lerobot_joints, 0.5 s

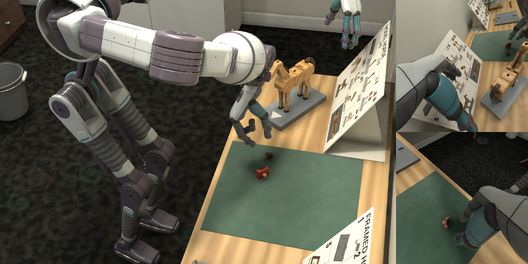R joints 130 25 -125 116 92 -82 -118, 595 -113 115, 52 -9 -85, -75 -52 -40, 17, tips 22 32 153, 23 84 155, 9 54 93. L joints 77 57 -37 94 94 -83 -17, 715 336 249, -20 -10 -97, -66 75 6, 119, tips 21 14 152, 30 -130 154, 6 -130 154. Torso joints 469. Camera 1038 -1330 1290, -35 66 -66, 91 41 -7
{"right_j1.pos": 129.6, "right_j2.pos": 25.5, "right_j3.pos": -124.6, "right_j4.pos": 116.2, "right_j5.pos": 91.6, "right_j6.pos": -82.0, "right_j7.pos": -117.8, "right_grip.pos": 14, "right_thumb_x.pos": 21.7, "right_thumb_y.pos": 31.7, "right_thumb_z.pos": 153.5, "right_index_x.pos": 22.8, "right_index_y.pos": 84.2, "right_index_z.pos": 155.2, "right_middle_x.pos": 8.7, "right_middle_y.pos": 54.2, "right_middle_z.pos": 93.0, "left_j1.pos": 77.2, "left_j2.pos": 56.8, "left_j3.pos": -37.4, "left_j4.pos": 93.6, "left_j5.pos": 93.9, "left_j6.pos": -83.1, "left_j7.pos": -17.1, "left_grip.pos": 100, "left_thumb_x.pos": 21.4, "left_thumb_y.pos": 13.6, "left_thumb_z.pos": 151.9, "left_index_x.pos": 29.9, "left_index_y.pos": -129.6, "left_index_z.pos": 153.6, "left_middle_x.pos": 5.8, "left_middle_y.pos": -130.1, "left_middle_z.pos": 154.5, "t1.pos": 468.7}

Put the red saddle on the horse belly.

{"right_j1.pos": 124.7, "right_j2.pos": 23.2, "right_j3.pos": -127.7, "right_j4.pos": 107.0, "right_j5.pos": 91.6, "right_j6.pos": -91.5, "right_j7.pos": -139.7, "right_grip.pos": 15, "right_thumb_x.pos": 21.9, "right_thumb_y.pos": 31.7, "right_thumb_z.pos": 153.5, "right_index_x.pos": 22.7, "right_index_y.pos": 84.1, "right_index_z.pos": 155.2, "right_middle_x.pos": 8.7, "right_middle_y.pos": 54.2, "right_middle_z.pos": 93.1, "left_j1.pos": 77.4, "left_j2.pos": 56.9, "left_j3.pos": -37.3, "left_j4.pos": 93.6, "left_j5.pos": 94.1, "left_j6.pos": -83.3, "left_j7.pos": -17.1, "left_grip.pos": 100, "left_thumb_x.pos": 21.4, "left_thumb_y.pos": 13.5, "left_thumb_z.pos": 151.9, "left_index_x.pos": 29.9, "left_index_y.pos": -129.6, "left_index_z.pos": 153.6, "left_middle_x.pos": 5.8, "left_middle_y.pos": -130.1, "left_middle_z.pos": 154.5, "t1.pos": 467.0}
